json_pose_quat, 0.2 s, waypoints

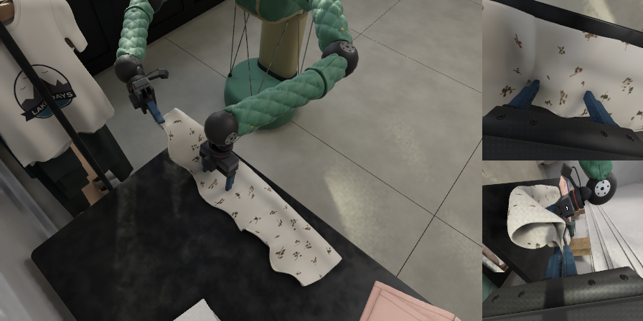R 1005 375 958, 23 95 -23, 5 22 97, 5. L 987 585 851, 14 0 -99, 0 100 0, 86. Camera 1302 955 1680, -41 -36 -84, -68 74 2
{"right": {"position": [1.005, 0.375, 0.958], "rotation": [0.076, 0.093, 0.777, 0.618], "gripper": 0.005}, "left": {"position": [0.987, 0.585, 0.851], "rotation": [0.072, 0.001, 0.997, 0.000], "gripper": 0.086}}

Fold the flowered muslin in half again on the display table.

{"right": {"position": [1.005, 0.399, 0.983], "rotation": [0.076, 0.095, 0.777, 0.618], "gripper": 0.000}, "left": {"position": [0.987, 0.585, 0.848], "rotation": [0.071, 0.001, 0.997, 0.001]}}
